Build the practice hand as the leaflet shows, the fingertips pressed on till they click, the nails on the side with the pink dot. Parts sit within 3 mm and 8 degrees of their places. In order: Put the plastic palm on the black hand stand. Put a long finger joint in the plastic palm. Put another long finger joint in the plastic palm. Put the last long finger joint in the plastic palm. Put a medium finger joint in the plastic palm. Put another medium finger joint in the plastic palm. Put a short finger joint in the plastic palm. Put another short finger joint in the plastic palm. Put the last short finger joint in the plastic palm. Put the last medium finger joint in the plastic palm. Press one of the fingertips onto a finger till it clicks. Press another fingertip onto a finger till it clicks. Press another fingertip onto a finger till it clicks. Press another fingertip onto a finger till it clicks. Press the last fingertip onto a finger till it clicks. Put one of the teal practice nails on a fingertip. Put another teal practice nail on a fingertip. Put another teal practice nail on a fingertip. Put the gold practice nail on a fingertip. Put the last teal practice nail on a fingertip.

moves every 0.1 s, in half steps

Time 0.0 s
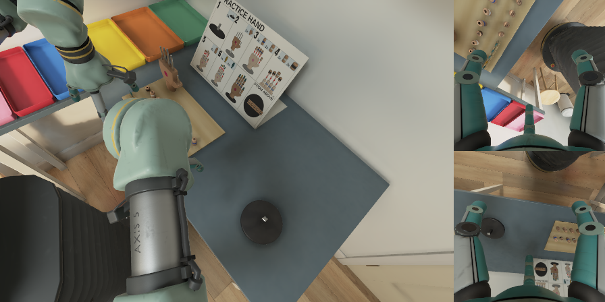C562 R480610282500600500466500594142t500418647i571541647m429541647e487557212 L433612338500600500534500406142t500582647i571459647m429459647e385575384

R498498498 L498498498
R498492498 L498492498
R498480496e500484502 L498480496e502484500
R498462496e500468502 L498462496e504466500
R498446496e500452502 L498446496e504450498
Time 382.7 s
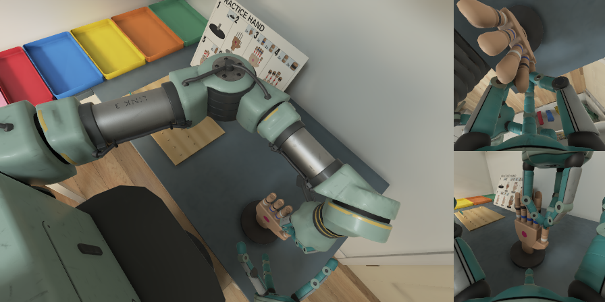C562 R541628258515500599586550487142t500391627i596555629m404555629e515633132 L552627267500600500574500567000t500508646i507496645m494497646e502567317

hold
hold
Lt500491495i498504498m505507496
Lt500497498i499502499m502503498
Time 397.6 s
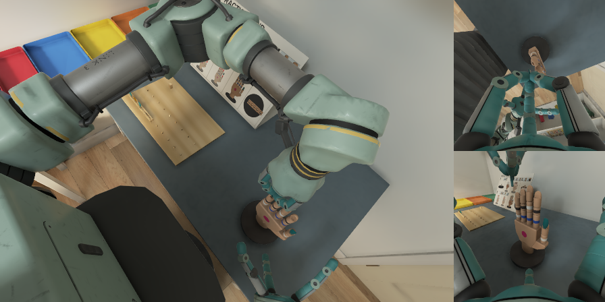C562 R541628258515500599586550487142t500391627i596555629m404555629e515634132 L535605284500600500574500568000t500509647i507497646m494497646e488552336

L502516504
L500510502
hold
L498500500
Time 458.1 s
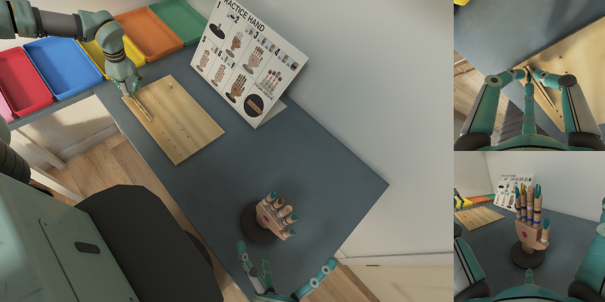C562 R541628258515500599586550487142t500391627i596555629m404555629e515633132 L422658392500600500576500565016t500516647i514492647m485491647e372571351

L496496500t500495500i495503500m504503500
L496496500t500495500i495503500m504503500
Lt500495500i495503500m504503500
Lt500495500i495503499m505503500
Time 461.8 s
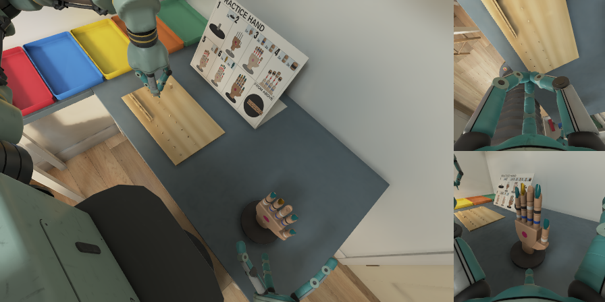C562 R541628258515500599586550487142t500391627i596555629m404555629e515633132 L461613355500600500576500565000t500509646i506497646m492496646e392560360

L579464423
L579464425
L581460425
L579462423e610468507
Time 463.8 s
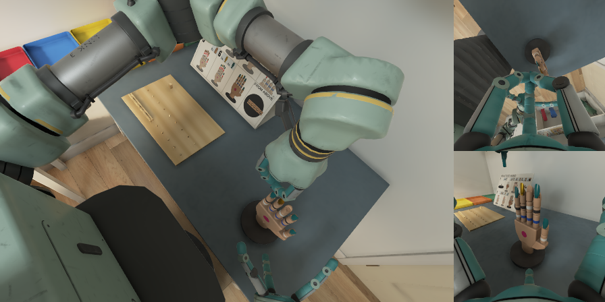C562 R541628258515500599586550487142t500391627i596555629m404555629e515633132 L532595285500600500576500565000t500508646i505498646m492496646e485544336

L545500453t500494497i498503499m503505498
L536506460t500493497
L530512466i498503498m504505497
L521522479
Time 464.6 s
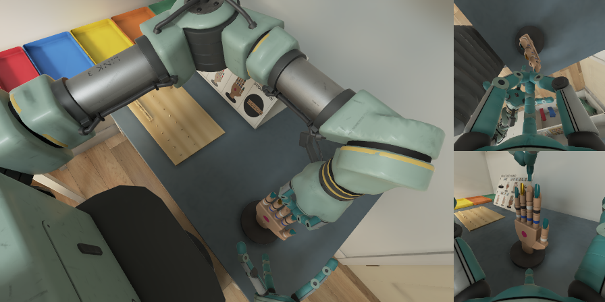C562 R541628258515500599586550487142t500391627i596555629m404555629e515633132 L543601276500600500576500565000t500507646i506497646m491496646e494547326

L498510500
hold
hold
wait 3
L496498502
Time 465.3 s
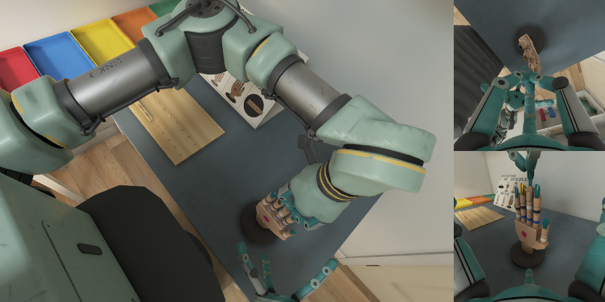C562 R541628258515500599586550487142t500391627i596555629m404555629e515633132 L543603276500600500576500565000t500507646i506497646m491496646e494549326

L494498504
hold
Lm506505496
hold
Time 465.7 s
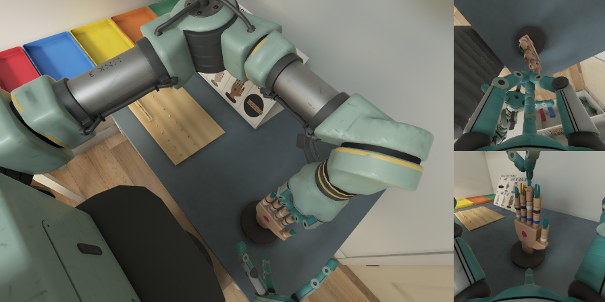C562 R541628258515500599586550487142t500391627i596555629m404555629e515633132 L543603276500600500576500565000t500507646i506497646m491496646e494549327

hold
L496498500500502500500
L496498500500504500500
L496498500500506500500
L498496502500508500500
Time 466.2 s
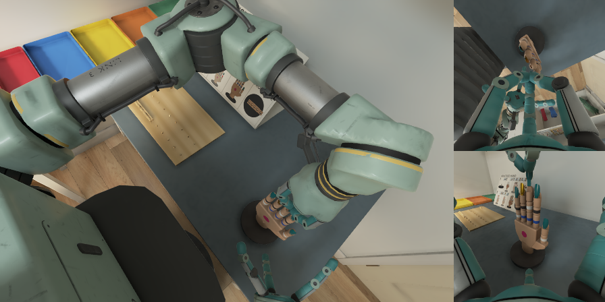C562 R541628258515500599586550487142t500391627i596555629m404555629e515633132 L543603276500600500577500563000t500507646i506497646m492496646e494549327

L498496502500512500500
L496496500500516500500
L496496500500518500500
L498496502500520500500e502504500
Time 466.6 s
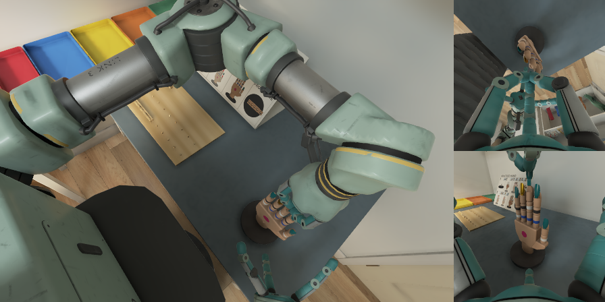C562 R541628258515500599586550487142t500391627i596555629m404555629e515633132 L543603276500600500583500556000t500507646i506497646m492496646e494548327

L498496502500520500500
L498498502500520500500
L496498502500520500500i497502498
L496498502500520500500
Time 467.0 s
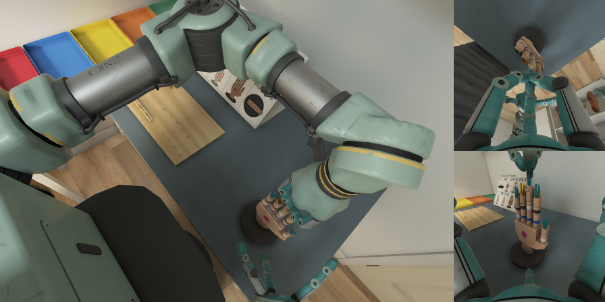C562 R541628258515500599586550487142t500391627i596555629m404555629e515632132 L543603277500600500590500544000t500507646i506497646m492496646e494548327

L496496502500520500500
L496496502500520500500
L496496502500520500500
L496498502500520500500
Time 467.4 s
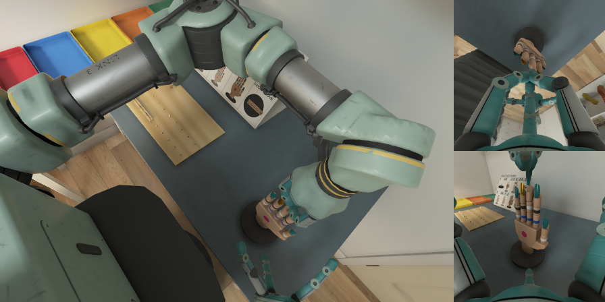C562 R541628258515500599586550487142t500391627i596555629m404555629e515632132 L543602277500600500595500532000t500507646i506497646m492496646e494547327

L496498502500520500500
L496498504500518500500
L496496502500516500500
L496496502500514500500
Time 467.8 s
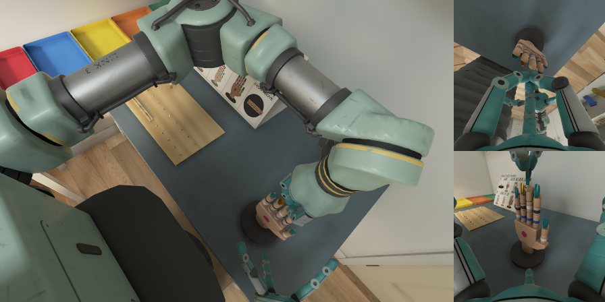C562 R541628258515500599586550487142t500391627i596555629m404555629e515632132 L542602278499600500598500520000t500507646i506497646m492496646e493546327

L498496500500512500500
L498496500500510500500
hold
L496496500500504500500
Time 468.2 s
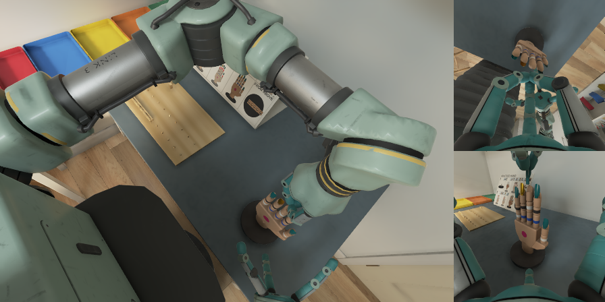C562 R541628258515500599586550487142t500391627i596555629m404555629e515632132 L543602278499600500599501514000t500507646i506497646m492496646e493545327

hold
hold
L496498502
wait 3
L496500500
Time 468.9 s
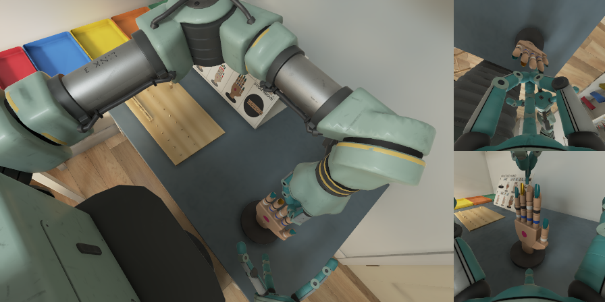C562 R541628258515500599586550487142t500391627i596555629m404555629e515632132 L542602278499600500599501513000t500507646i506497646m492496646e493545327

L496502498
L496504500
L498504500
L498506502
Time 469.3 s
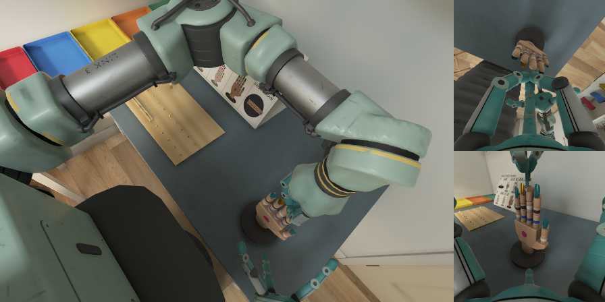C562 R541628258515500599586550487142t500391627i596555629m404555629e515632132 L542603278499600500599501513000t500507646i506497646m492496646e493546327

L500506502
L500506502
L500504502
hold
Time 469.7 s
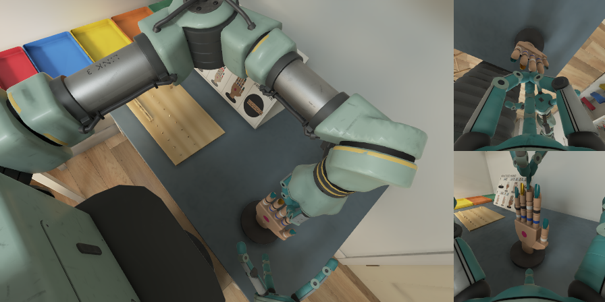C562 R541628258515500599586550487142t500391627i596555629m404555629e515632132 L543605278499600500599501513000t500507646i506497646m492496646e493547327

L498500500
Lt499494497i497502499m507504496
hold
hold
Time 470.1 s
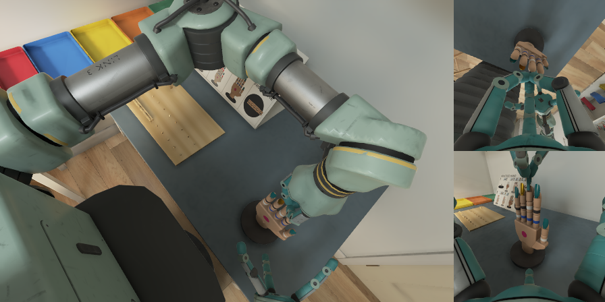C562 R541628258515500599586550487142t500391627i596555629m404555629e515632132 L543605278499600500599501513000t500507646i506497646m492496646e493547327

hold
L496498500
L496500502
hold
L496500502
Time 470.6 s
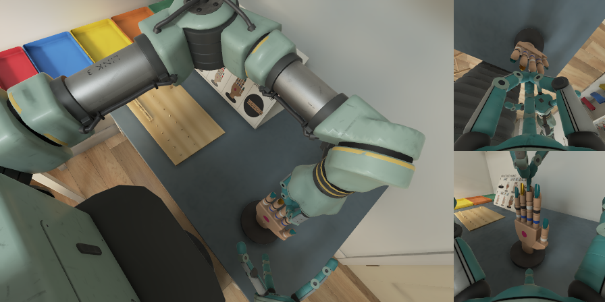C562 R541628258515500599586550487142t500391627i596555629m404555629e515632132 L543605278499600500599501513000t500507646i506497646m492496646e493548327

L496500502
hold
L496500500
L496500500
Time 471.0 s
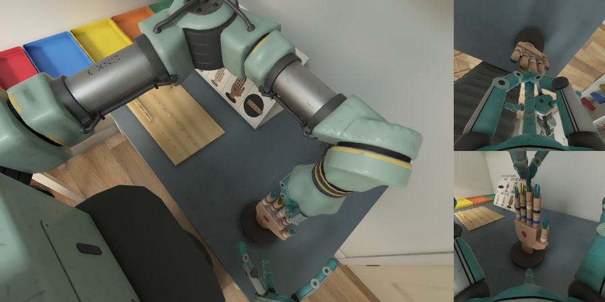C562 R541628258515500599586550487142t500391627i596555629m404555629e515632132 L543606278499600500599501513000t500507646i506497646m492496646e493548328

L496502500
hold
L496502502
L496496500t499494496i496502497m507506495
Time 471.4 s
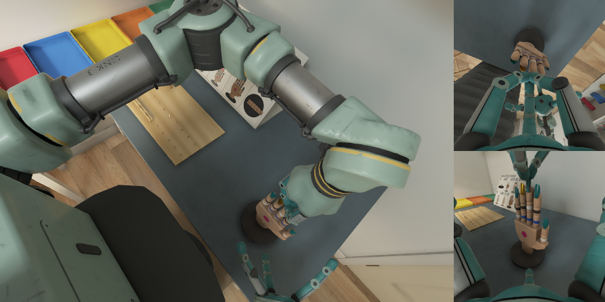C562 R541628258515500599586550487142t500391627i596555629m404555629e515632132 L543606278499600500599501513000t500507646i506497646m492496646e493548328

hold
hold
L498498500
hold
hold
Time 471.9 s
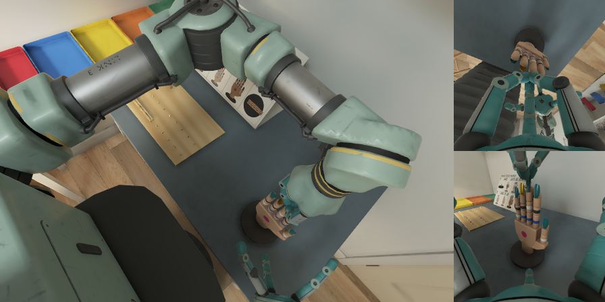C562 R541628258515500599586550487142t500391627i596555629m404555629e515632132 L543606278499600500599501513000t500507645i505497646m492496646e493548328

L496496502t499495497i497502499m506505496
hold
L498496500
L498496500
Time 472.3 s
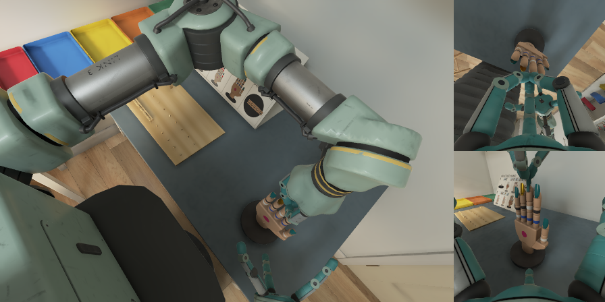C562 R541628258515500599586550487142t500391627i596555629m404555629e515632132 L543606278499600500599501513000t500508645i506497646m492496646e493548328

hold
L498498500
hold
hold
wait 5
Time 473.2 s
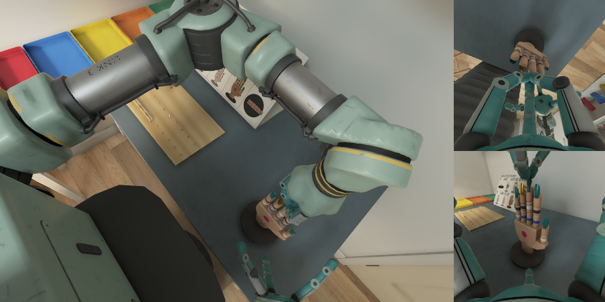C562 R541628258515500599586550487142t500391627i596555629m404555629e515632132 L543606278499600500599501513000t500508645i506497646m492496646e493548328

L496500500
hold
hold
hold
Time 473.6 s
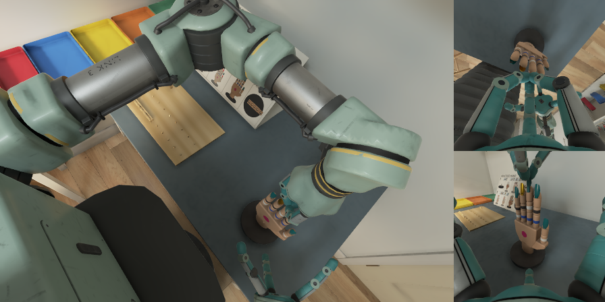C562 R541628258515500599586550487142t500391627i596555629m404555629e515632132 L543606278499600500599501513000t500508645i506497646m492496646e493548328

L496500502
hold
L498502500
hold
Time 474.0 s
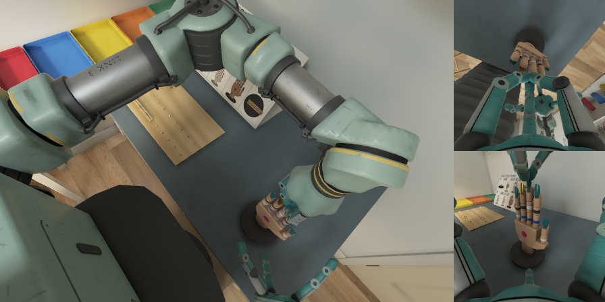C562 R541628258515500599586550487142t500391627i596555629m404555629e515632132 L543607278499600500599501513000t500508645i506497646m492496646e493548328

L498500500
L496500500
L496502502
L496502500
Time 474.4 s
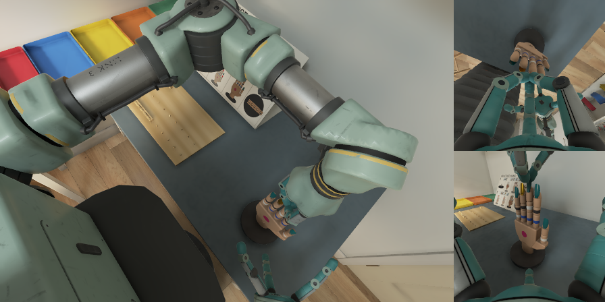C562 R541628258515500599586550487142t500391627i596555629m404555629e515632132 L543607278499600500599501513000t500508645i506497646m492496646e494549328

hold
L498500498
hold
hold
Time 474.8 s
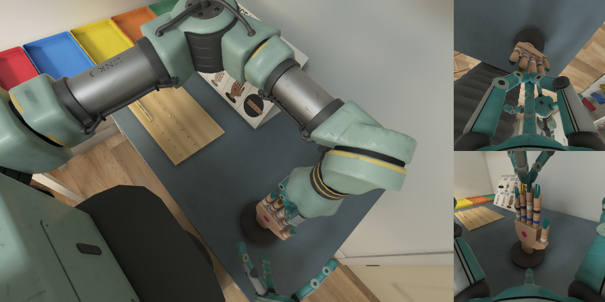C562 R541628258515500599586550487142t500391627i596555629m404555629e515632132 L543608278499600500599501513000t500508645i506497646m492496646e494549328

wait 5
L496500500
hold
L496500502
L498500502
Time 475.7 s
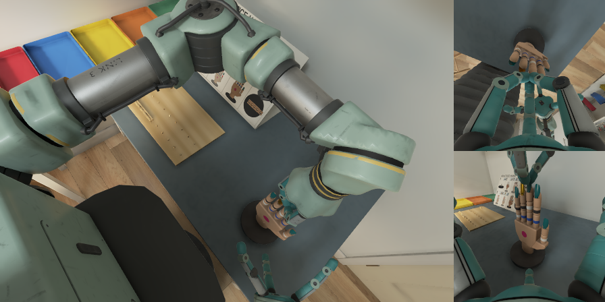C562 R541628258515500599586550487142t500391627i596555629m404555629e515632132 L543608278499600500599501513000t500508645i506497646m492496646e494549328

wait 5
Lt500497499i499501499m503503498
Lt500500501i499500500m501500500
Lt500502500i501499500m499499500
Lt500502500i502499500m498499500
Lt500502499
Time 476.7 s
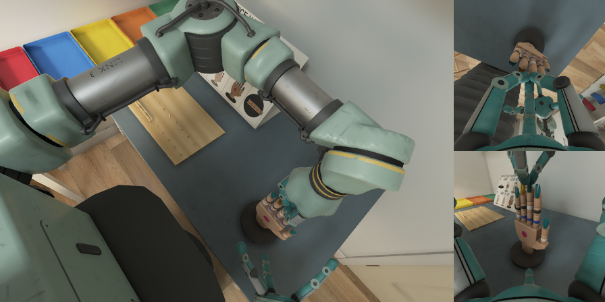C562 R541628258515500599586550487142t500391627i596555629m404555629e515632132 L543608278499600500599501513002t500509646i506496646m491495646e494549328

hold
hold
Lt500499500
L496496502t500499500
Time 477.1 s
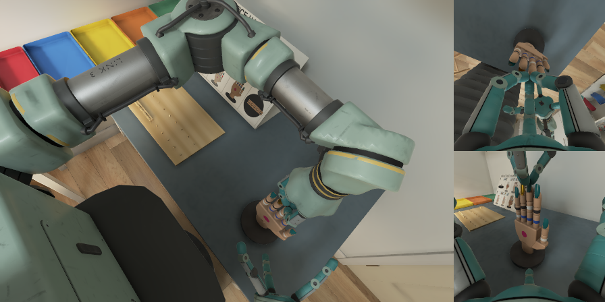C562 R541628258515500599586550487142t500391627i596555629m404555629e515632132 L543608278499600500599501513004t500510645i508496646m490494646e494549328

L496494502
L496490502
L498486500
L498482500
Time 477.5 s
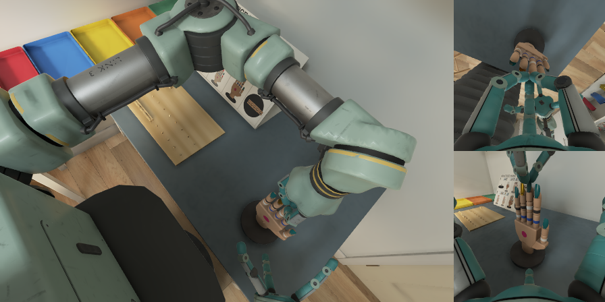C562 R541628258515500599586550487142t500391627i596555629m404555629e515632132 L543607279499600500599501513004t500509645i508496646m490494646e493549328

L496478500
L494476500t500501500i503499500
L496476500t500502501i503498500
L498478500
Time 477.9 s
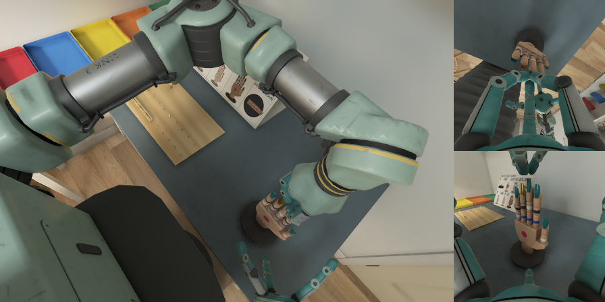C562 R541628258515500599586550487142t500391627i596555629m404555629e515632132 L543604278499600500599501513005t500510645i509495646m490495646e493546327

L498480498t500502501m500499500
L498486498m500499501
L496492498
L496496500
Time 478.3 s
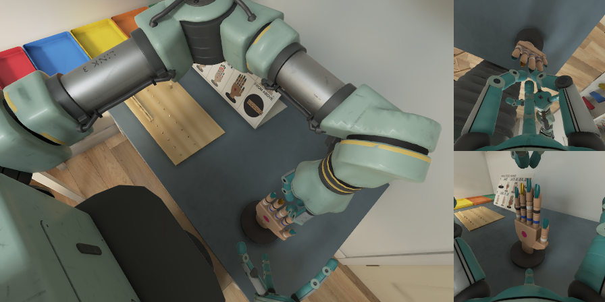C562 R541628258515500599586550487142t500391627i596555629m404555629e515632132 L543601278499600500599501513008t500512646i511494646m489494647e493544327

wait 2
L496494502t500509500i508496500m492496499
L494490502t500517500i515491500m485492499
L486482499t500524500i521488500m479488500
L478480499t500524500i521488500m478488500
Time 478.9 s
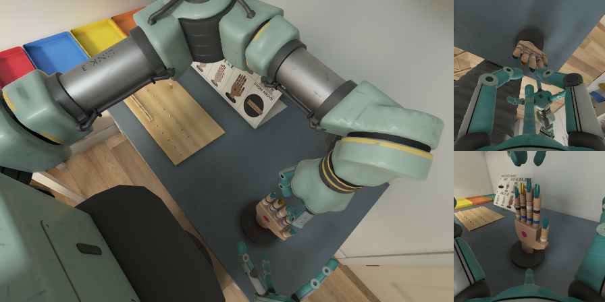C562 R541628258515500599586550487142t500391627i596555629m404555629e515632132 L542600278499600500599501513036t500527647i522487646m478487646e492543327

L464482498t500516500
L452488497
L444492495i504498500m497498500
L442494494
